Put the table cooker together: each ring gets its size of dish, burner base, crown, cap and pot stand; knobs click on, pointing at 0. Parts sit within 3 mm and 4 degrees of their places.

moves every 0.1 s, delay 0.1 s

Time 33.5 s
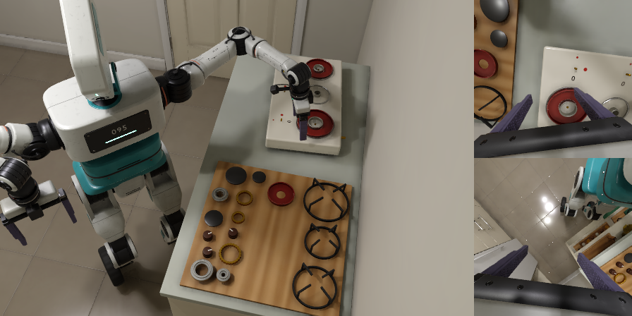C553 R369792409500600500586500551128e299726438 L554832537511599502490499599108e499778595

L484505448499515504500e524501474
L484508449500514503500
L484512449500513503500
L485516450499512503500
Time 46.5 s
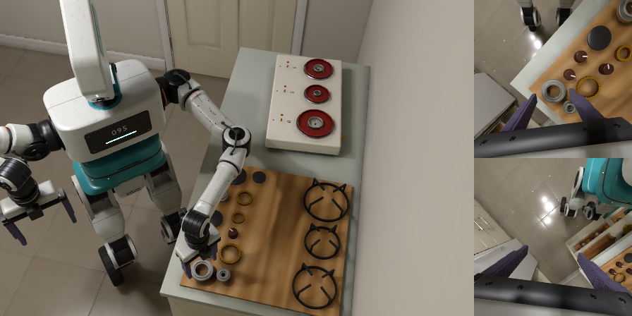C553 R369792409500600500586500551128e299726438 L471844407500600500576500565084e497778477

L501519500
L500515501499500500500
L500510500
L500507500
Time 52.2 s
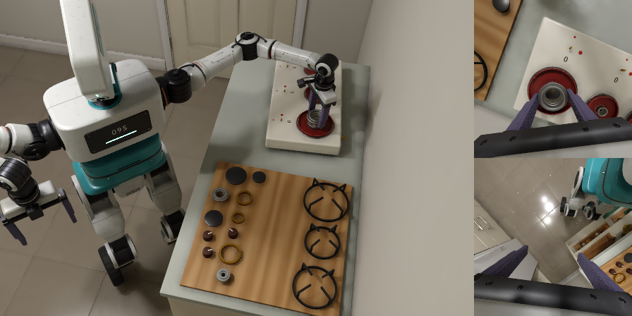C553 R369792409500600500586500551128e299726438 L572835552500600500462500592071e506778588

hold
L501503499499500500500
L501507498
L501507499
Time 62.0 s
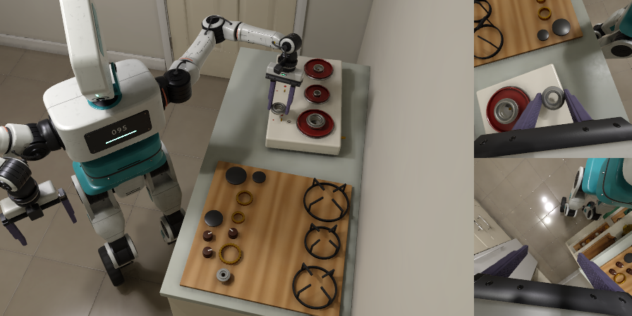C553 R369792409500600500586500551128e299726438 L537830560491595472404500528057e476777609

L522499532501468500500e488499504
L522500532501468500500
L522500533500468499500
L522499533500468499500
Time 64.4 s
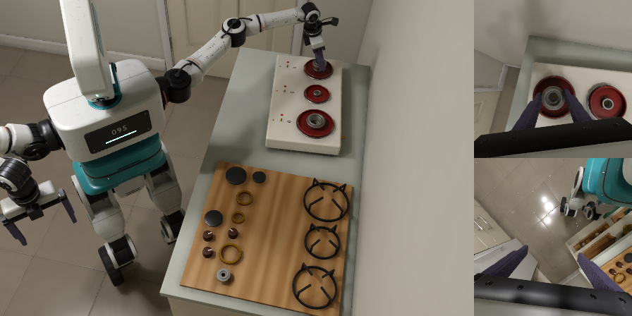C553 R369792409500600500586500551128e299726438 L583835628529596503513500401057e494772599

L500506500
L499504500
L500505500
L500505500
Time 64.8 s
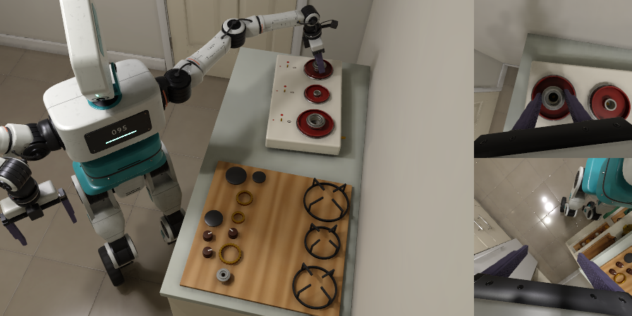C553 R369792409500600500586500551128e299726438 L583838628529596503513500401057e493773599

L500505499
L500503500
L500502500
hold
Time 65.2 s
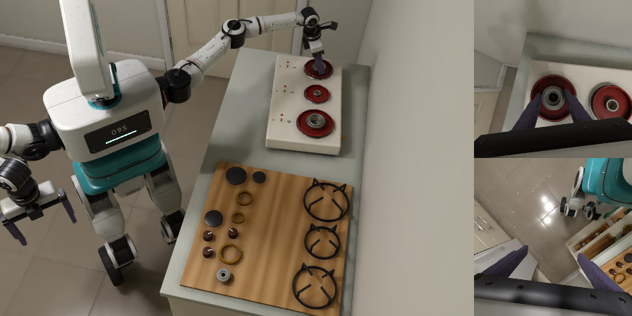C553 R368792409500600500586500551128e299726438 L583839628529596503513500401057e493774599

hold
L500501500
hold
hold
hold
L500500500
hold
hold
hold
L500500500500500500514
L500500500500500500513
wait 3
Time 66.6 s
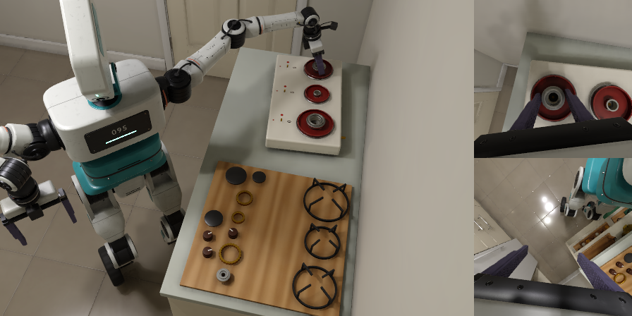C553 R369792409500600500586500551128e299726438 L583839628529596503513500401070e493774599

hold
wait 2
L500491500
L499481498
L496475491500501500500
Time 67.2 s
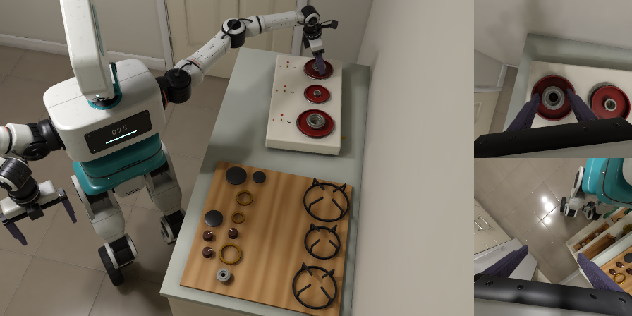C553 R369792409500600500586500551128e299726438 L583837628529596503513499401070e493773599

L492474480500503500500
L486484466500508500500
L480495455500512501486
L478500450499515502500e476499512
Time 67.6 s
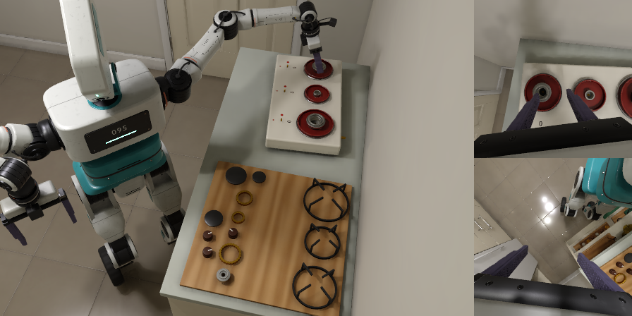C553 R369792409500600500586500551128e299726438 L578828616529596502505500400070e486767603

L478501448499516503500
L478502448499517503500
L478502448500518502500
L478501448500518502500
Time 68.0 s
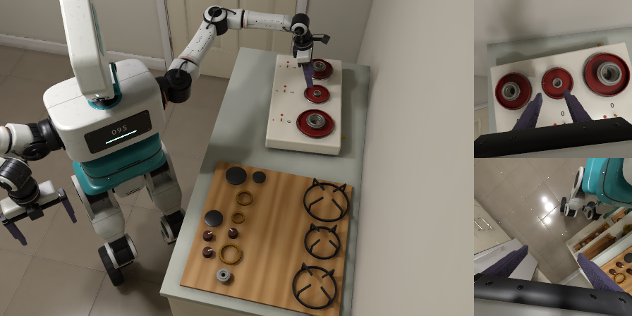C553 R369792409500600500586500551128e299726438 L568828594526597495480500402056e477766607

L479501449500519503500e498502501
L480502450500519503500e502504500
L480502450499519503500e504503499
L480501452500519503500e508501497
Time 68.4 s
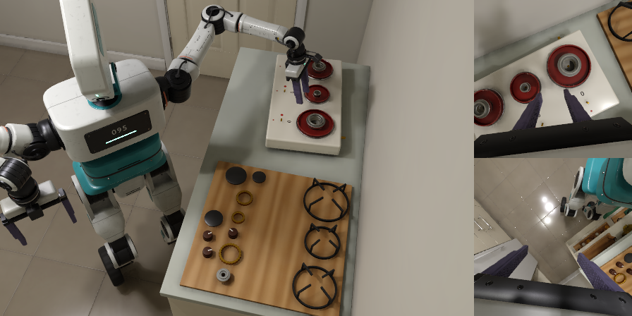C553 R369792409500600500586500551128e299726438 L559829571521597490454501411056e476765608

L480501453500518502500e510502496
L481501454500518502500
L481501455501519502500
L481501455501519502500
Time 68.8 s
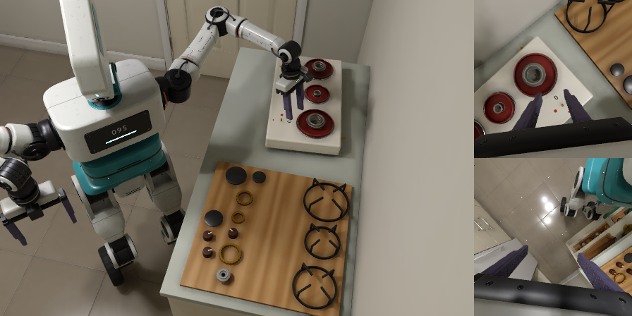C553 R369792409500600500586500551128e299726438 L551829553515598486433500425056e480766606

L482501456501518502500
L482500456501518501500e523505487
L482501456501518501500e525507485
L482501457501518501500e526507483
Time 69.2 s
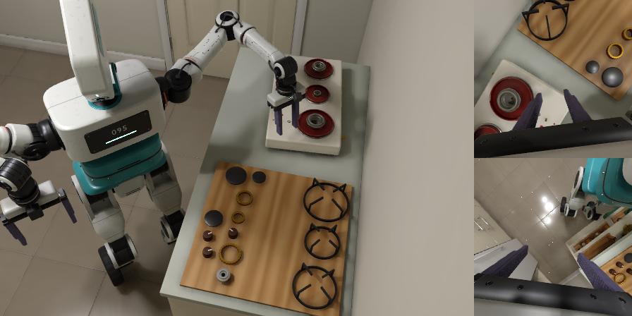C553 R369792409500600500586500551128e299726438 L542829531509599485413500450056e489766601

L482501457501518501500
L482502457501519501500
L482504457502519501500
L482504457502518501500
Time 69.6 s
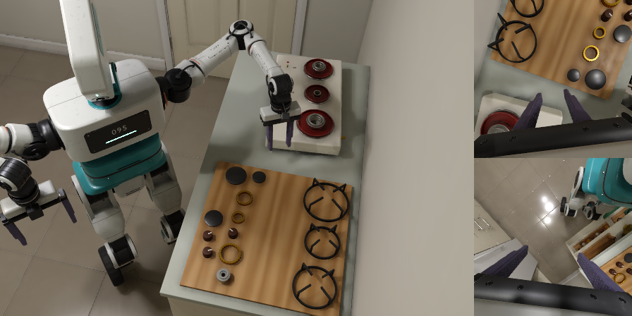C553 R369792409500600500586500551128e299726438 L534830512504599486403500477056e501769592

L482505457501518501500
L482506457501518500500
L482505457502518500500
L482505456502518500500
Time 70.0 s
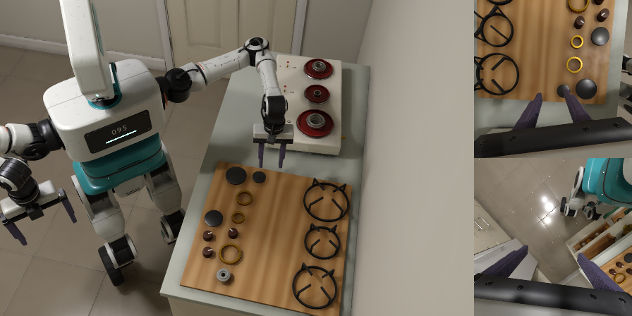C553 R369792409500600500586500551128e299726438 L526832493499599489400500505056e514775577

L481506455501518500500
L481506455501518499500
L481505455501518499500e511512447
L481505454501518499500e507510446
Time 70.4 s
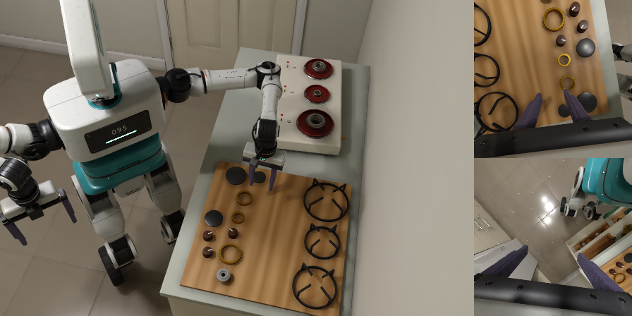C553 R369792409500600500586500551128e299726438 L517835473497600492405500533056e523783555

L480506453501519499500e503508445
L480506453501519499500e499506446
L480505452501518499500
L480506451501517499500
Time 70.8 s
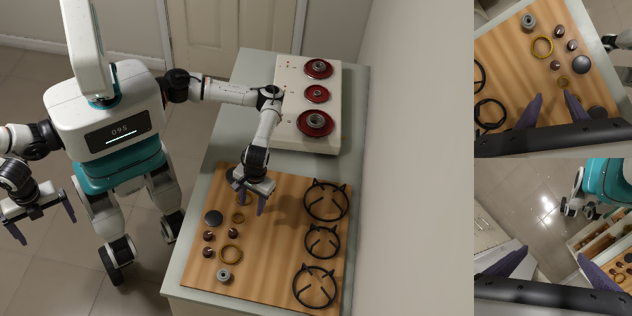C553 R369792409500600500586500551128e299726438 L508837452497600496419500558056e524786530

L479506451500517498500
L479506451500517498500
L480506450500516499500
L480507451500515499500
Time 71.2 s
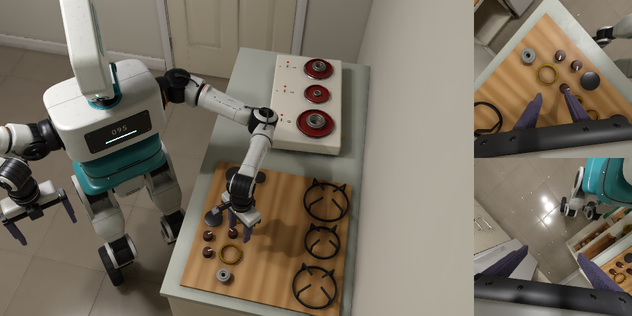C553 R369792409500600500586500551128e299726438 L500839433498600499434500575056e518787506

L480506452500514498500
L482505456499513498500
L485504463499510499500
L489503472499506499500
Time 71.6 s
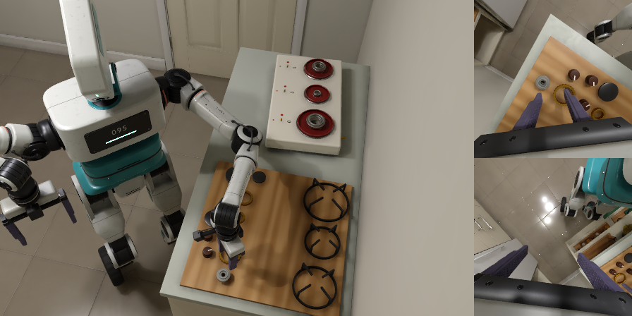C553 R369792409500600500586500551128e299726438 L490842410500600501454499589056e505786485

L493503480
L497502489
L499500496499500500500
hold
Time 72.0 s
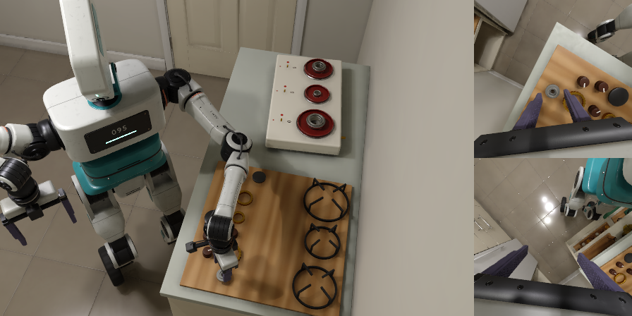C553 R369792409500600500586500551128e299726438 L487843403500600500457500590056e497784477

L500500500
L501502500
L501510500
L502519501
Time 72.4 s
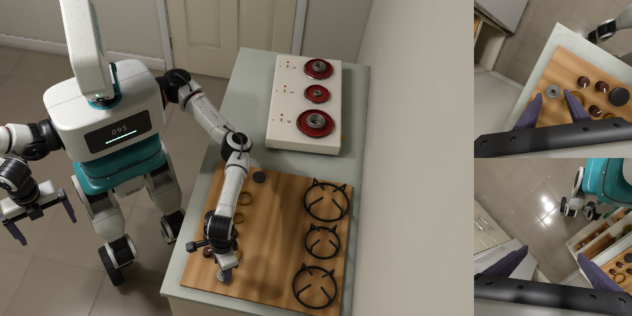C553 R369792409500600500586500551128e299726438 L487843403500600500458500591056e497785477

L501522501
L501519500
L500515500
L500511500
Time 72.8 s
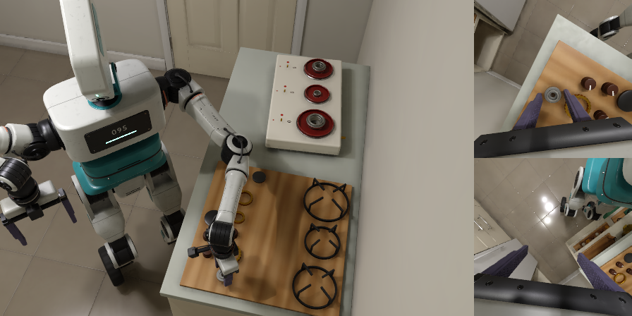C553 R369792409500600500586500551128e299726438 L488852403500600500458500591056e497788478

L500506500
L500503500
hold
hold
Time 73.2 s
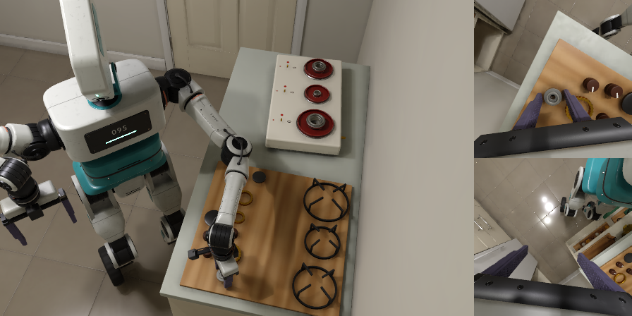C553 R369792409500600500586500551128e299726438 L488855403500600500458500591056e497790478

L500500500500500501480
hold
L500500500500500500500
hold
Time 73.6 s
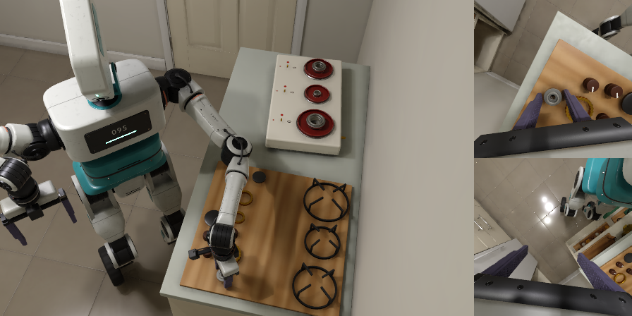C553 R369792409500600500586500551128e299726438 L488855403499600500458500591046e497790478

hold
hold
L500500500500500500492
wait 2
L500491501
L501481503
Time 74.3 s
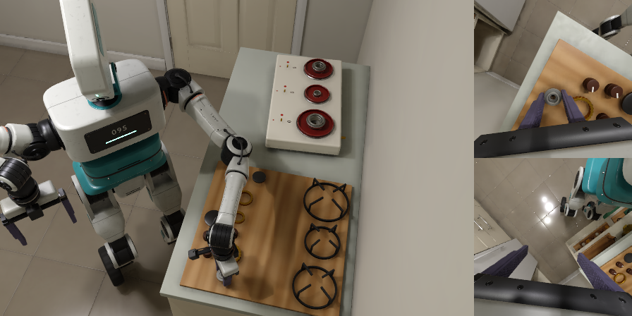C553 R369792409500600500586500551128e299726438 L488855403500600500458500591043e497790478

L506477514500499500500
L512479526500498500500
L518484537500496501500
L521490545501495501500
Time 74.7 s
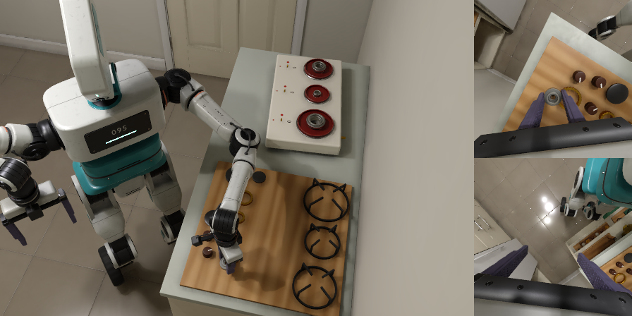C553 R369792409500600500586500551128e299726438 L492845411500600499456501590043e504787484

L522493549501494501500
L522493549501493501500
L523493550502493500500
L523494550502493500500
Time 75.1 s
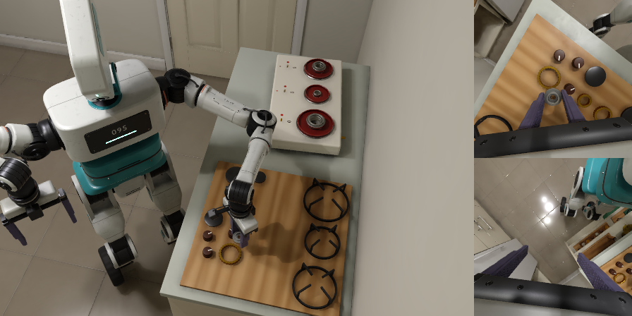C553 R369792409500600500586500551128e299726438 L502842432500600499447501585043e517787503

L522494549501493501500
L522493549501492501500
L523493549501492500500
L523494549501492500500
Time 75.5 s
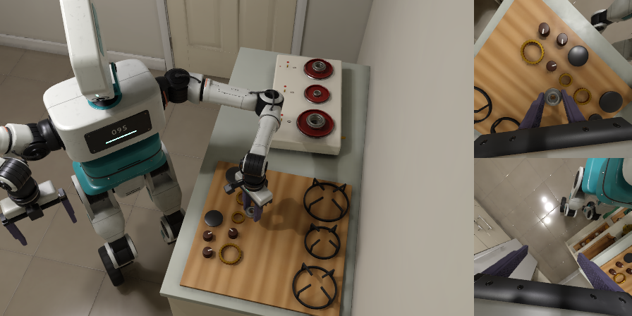C553 R369792409500600500586500551128e299726438 L510839451500600499439501579043e524786525

L523493548501492500500
L522493548501492500500
L522493548501491500500
L522493549501491501500
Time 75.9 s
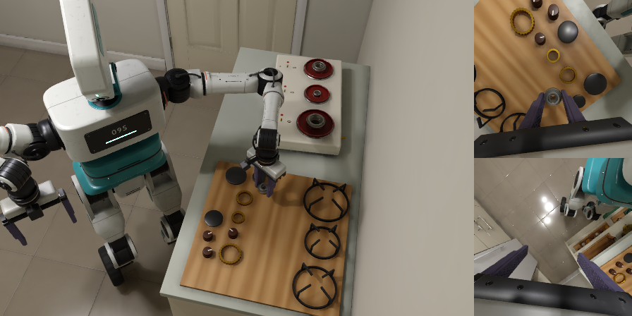C553 R369792409500600500586500551128e299726438 L522836475500600499428501570043e524783547

L523493549501491501500
L523493548500491500500
L523493548500492500500
L523494548501492500500
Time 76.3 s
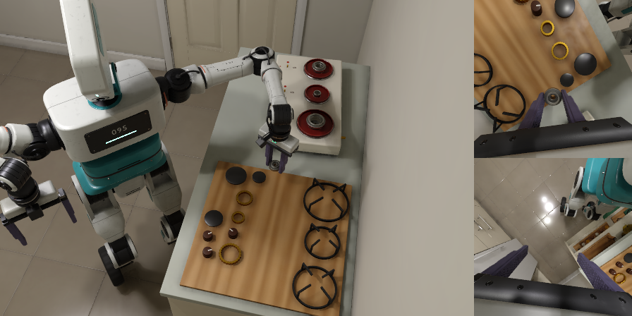C553 R369792409500600500586500551128e299726438 L532833497500600499419500559043e519778568

L522494548501491500500
L523494548501491500500
L523495548501491500500e479493527
L523495548501491499500e480494523
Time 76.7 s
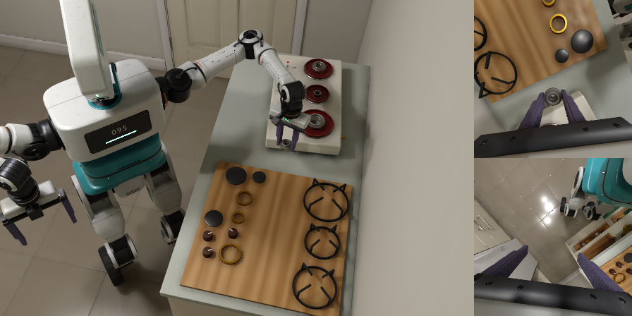C553 R369792409500600500586500551128e299726438 L541830516499600499413500550043e509773584

L522495548500492499500e481495520
L522495549500492500500
L523495549501492500500
L523496548501492500500
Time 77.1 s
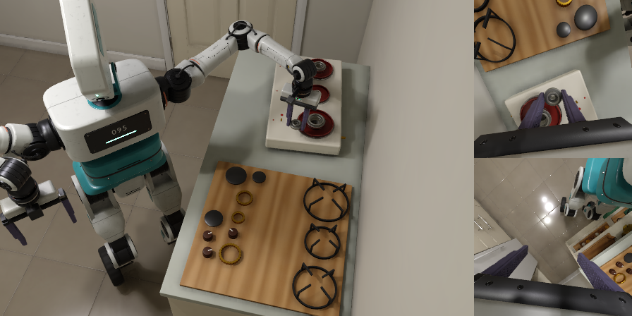C553 R369792409500600500586500551128e299726438 L551828537500600499407500538043e501770593

L523498548501492499500
L523499549501493499500
L523501548501493499500e496500503
L523503548501493499500e501503500
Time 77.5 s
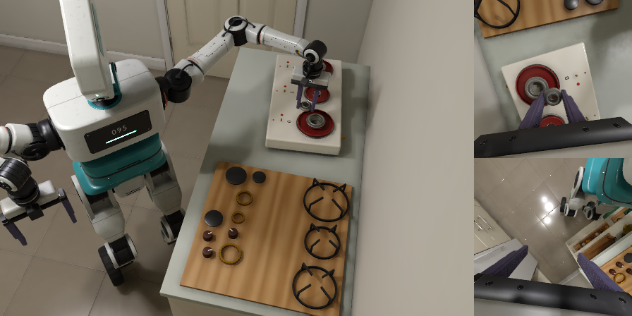C553 R369792409500600500586500551128e299726438 L562827562499600499403500525043e496768596

L523505548501493500500
L522507547500494500500
L520509542501495499500
L517510534501497499500
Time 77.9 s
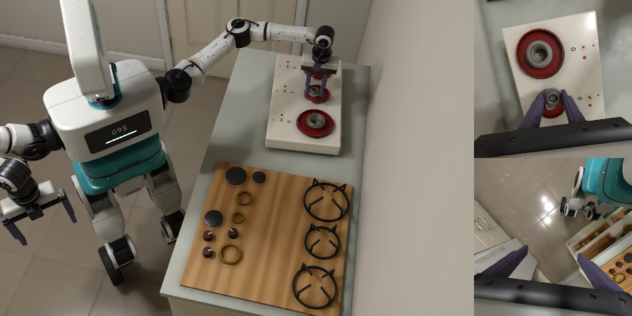C553 R369792409500600500586500551128e299727438 L572830583499600499401499516043e498769595

L511512522501498499500
L506514511
L503509504
hold
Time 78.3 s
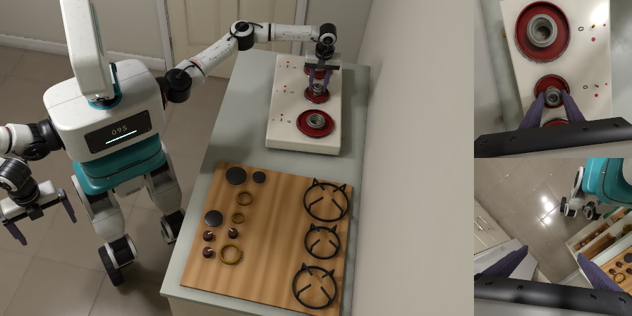C553 R369792409500600500586500551128e299726438 L576835591500600500401500513043e501770593

hold
L500500499
L500501500
L501503500
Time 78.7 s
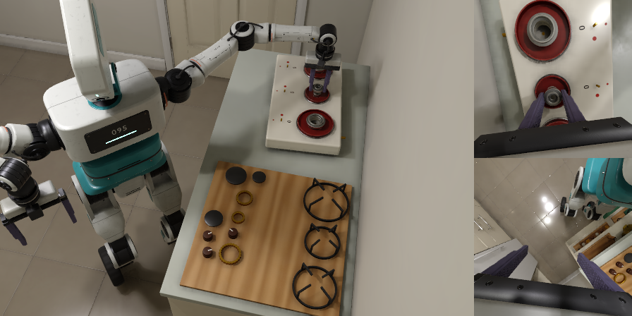C553 R369792409500600500586500551128e299726438 L576835591500600500401500513043e501770592

L502505499
L501506499
L500505500
L500504500
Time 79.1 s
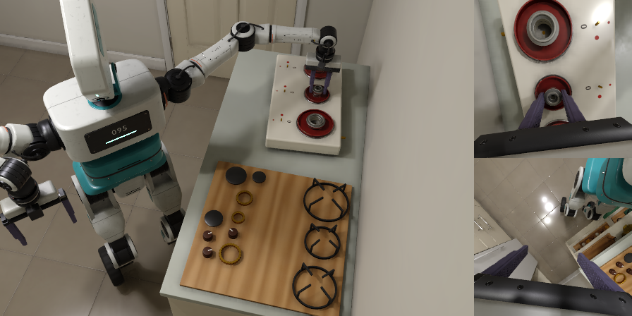C553 R369792409500600500586500551128e299726438 L577838591500600500401500513043e502771592

L500505500
L500506500
L500505500
L500503499
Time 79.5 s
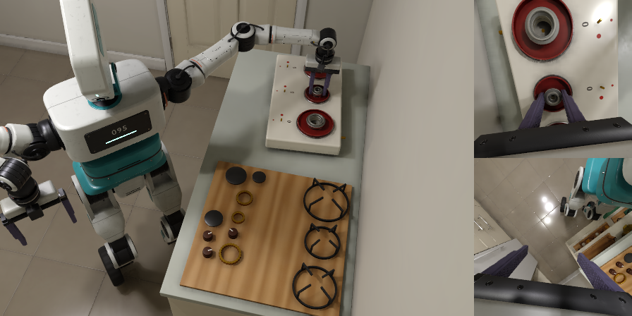C553 R369792409500600500586500551128e299726438 L577840591500600500401500513043e502771592

L500502500
hold
hold
L500501500500500500514
L500501500500500500513
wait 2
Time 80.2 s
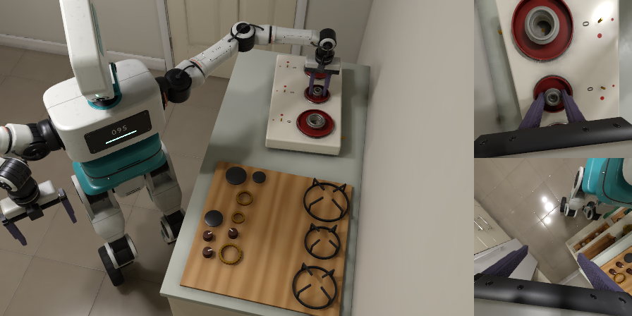C553 R369792409500600500586500551128e299726438 L577840591500600500401500513043e502771592

hold
L500500500
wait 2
L500490500
L499480498
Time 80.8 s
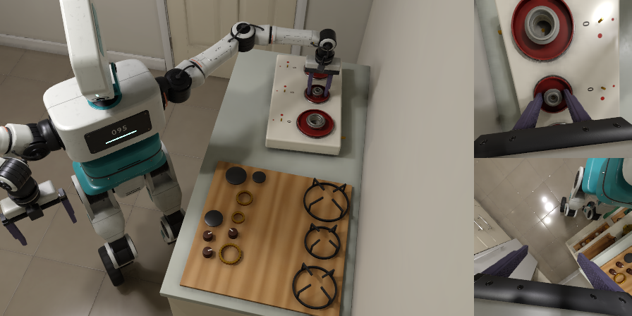C553 R369792409500600500586500551128e299726438 L577841591500600500401500513056e502771592

L495475491500501500500e497498503
L490475481500503500500e494497506
L484483467500507500500e490498509
L478493457500511500530
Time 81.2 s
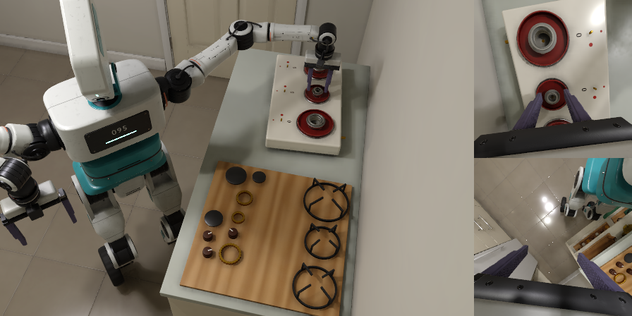C553 R369792409500600500586500551128e299726438 L575831587500600500401500515056e500770594

L476499453500514501500
L476501453499515501500
L476501453499516501500
L476501452499516501500
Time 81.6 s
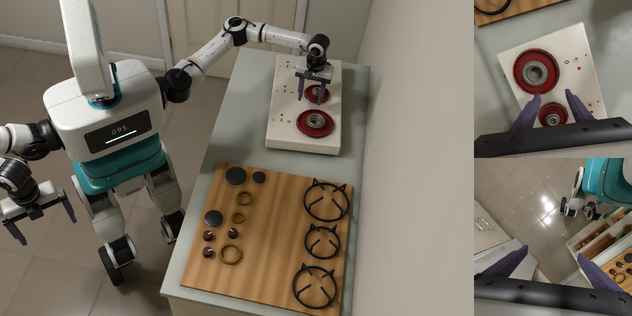C553 R369792409500600500586500551128e299726438 L566829570501600500405500532064e496769597

L476501451499517501500e507504495
L477502452499518501500e509505493
L477504453499518501500e511504491
L477505453500518501500e514504488
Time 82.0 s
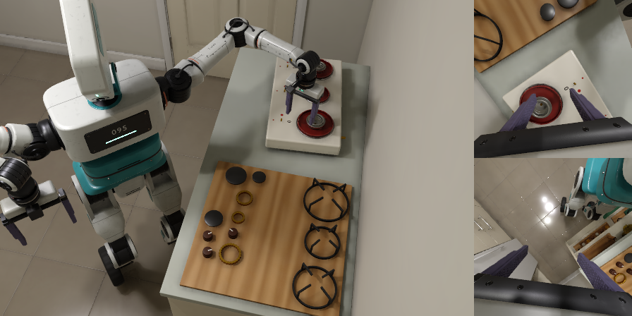C553 R369792409500600500586500551128e299727438 L554829546501600500418500557086e498769595

L477505454500518500500e515506487
L478506455499517500500
L478506456499517501500
L478506457500518501500
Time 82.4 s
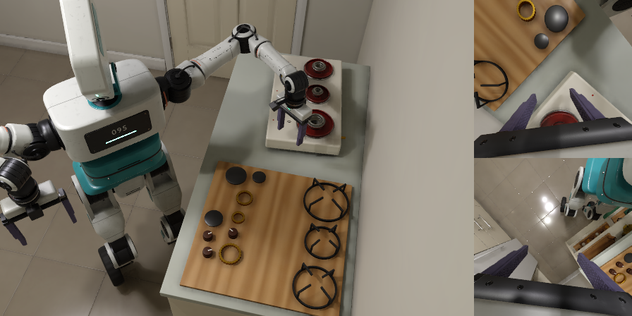C553 R369792409500600500586500551128e299726438 L544831526501600500437501577086e504772589

L478506456500518501500
L479506456499518500500
L479506457499518500500
L478506457499518500500
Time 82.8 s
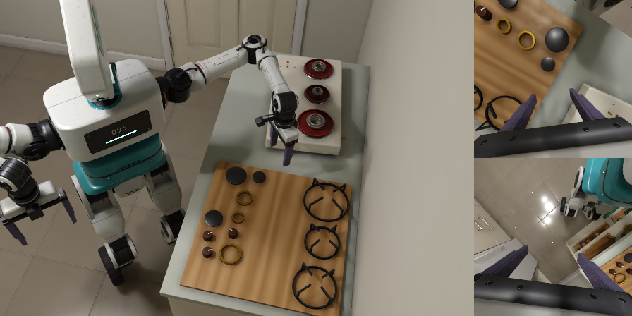C553 R369792409500600500586500551128e299726438 L534834506500600500460500592086e513775578

L478506456500518500500
L478506456500518501500
L478506456499518501500
L478506455499518500500
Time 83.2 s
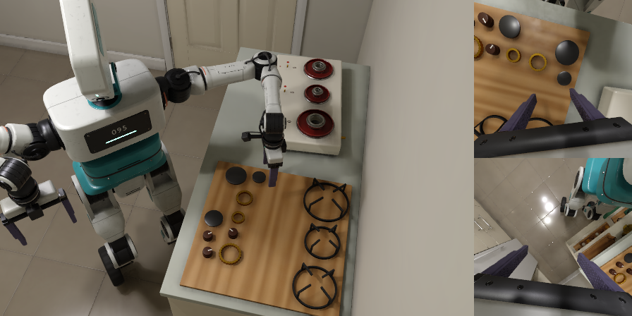C553 R369792409500600500586500551128e299726438 L524837487500600500488500599086e521780561

L478507454500517500500e508509452
L477507453500517500500e505507451
L477507453499517500500
L477506454499517500500
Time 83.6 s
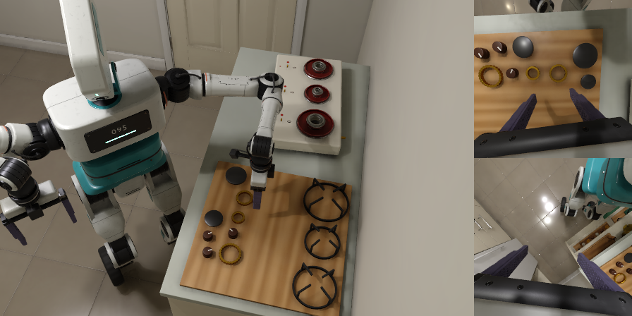C553 R369792409500600500586500551128e299726438 L514840467500600501515499599086e525785540

L477506454499517500500
L477507453499516499500
L477507453499515500500
L477507454499514500500
